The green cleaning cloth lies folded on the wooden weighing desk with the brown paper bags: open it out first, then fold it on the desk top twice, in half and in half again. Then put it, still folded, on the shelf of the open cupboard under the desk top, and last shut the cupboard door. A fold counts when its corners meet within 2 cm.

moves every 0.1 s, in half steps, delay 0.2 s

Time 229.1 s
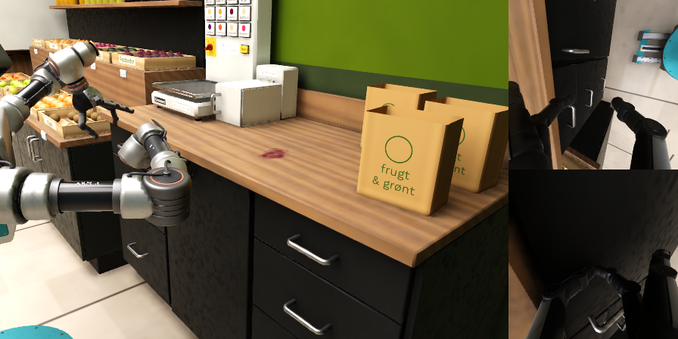C520 R449626560552557563464582456000t500494644i523592638m500508646r477590638e455592449 L378590578532591526430541441056t500538645i523397629m500464647r477398629e319553634

R460476450t500492501i500504497m500506501
R458478448t500490501i500505496m500509501
R460480451t500495500i500505495m500503500e503480481
R465482457t500491500m500508500
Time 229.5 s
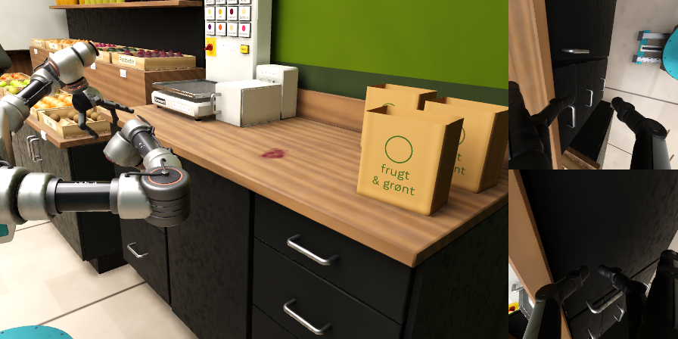C520 R441621551552557564464582456013t500484645i523598634m500515647r477601630e456590444 L378590578532591526430541441056t500538645i523397629m500464647r477398629e319553634

R470484462t500497500m500502499
R475488469t500493500i500504496m500507499
R481490479t500491500i500504496m500508500
R488494488t500492500m500508500
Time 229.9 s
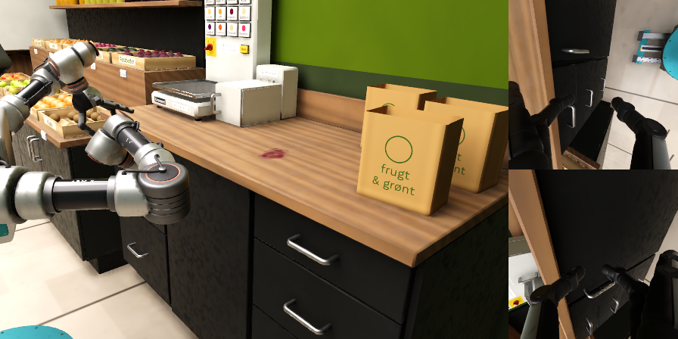C520 R433617541552557564464582456025t500478645i523598633m500520647r477602630e456587441 L378590578532591526430541441056t500538645i523397629m500464647r477398629e319553634

hold
Rt500498500m500502500
Ri500504496
hold
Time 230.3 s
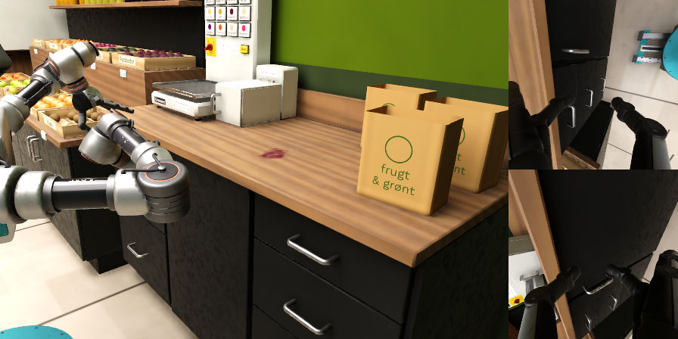C520 R431615539552557563463582456040t500470645i523598633m500528647r477602630e457586440 L378590578532591526430541441056t500538645i523397629m500464647r477398629e319553634

hold
hold
Ri500504496
hold
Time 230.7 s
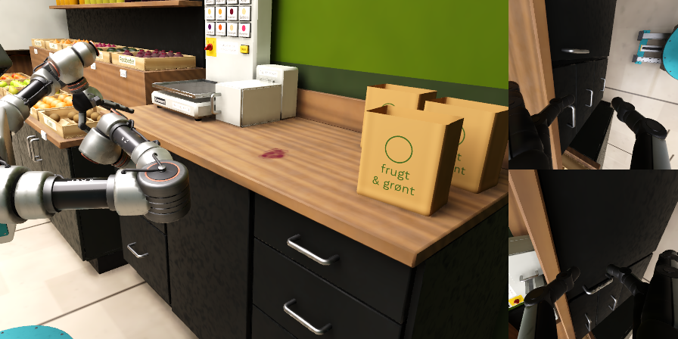C520 R431616539552557563463582456040t500470645i523598633m500528647r477602630e457586440 L378590578532591526430541441056t500538645i523397629m500464647r477398629e319553634

hold
Ri500506494
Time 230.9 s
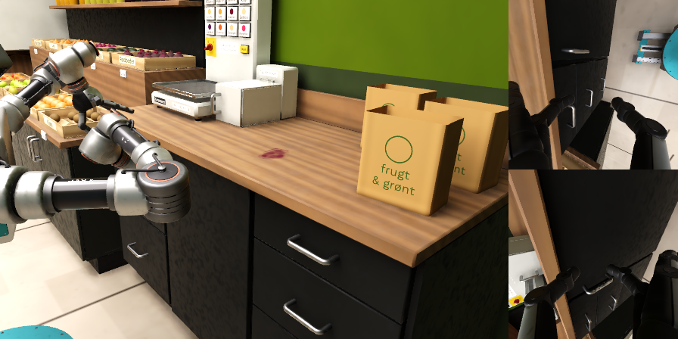C520 R431616539552557563463582456040t500470645i523598633m500528647r477602630e457586440 L378590578532591526430541441056t500538645i523397629m500464647r477398629e319553634

hold
hold
Ri500504496
hold
hold
hold
hold
Ri500504496
hold
hold
hold
Ri500504496
hold
hold
hold
Ri500504496
Ri500506494
hold
hold
Ri500504496
hold
Ri500504496
Ri500504496
Ri500504496
hold
hold
hold
Ri500504496
hold
hold
hold
Ri500504496
hold
hold
Ri500506494
hold
hold
Ri500504496
hold
hold
hold
hold
Ri500504496
hold
hold
hold
Ri500504496
hold
hold
hold
Ri500504496
hold
hold
hold
Ri500504496
hold
hold
hold
hold
Ri500504496
hold
hold
hold
hold
Ri500504497
hold
hold
Ri500504496
Ri500504497
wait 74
done
